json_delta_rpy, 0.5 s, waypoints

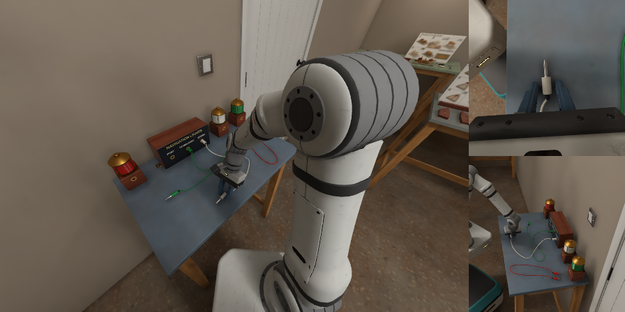R 339 220 15, -32 22 -92, 57 83 0, 29. Base. Camera 5 156 564, 71 5 -70, 7 -100 0

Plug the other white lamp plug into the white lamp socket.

{"arm": {"position": {"x": 0.3, "y": -0.9, "z": 0.8}, "rotation": {"roll": 0.0, "pitch": -0.1, "yaw": 0.0}, "grip": 0.00}, "base": {"forward": -0.1, "left": 0.0, "turn_left": 0.0}}
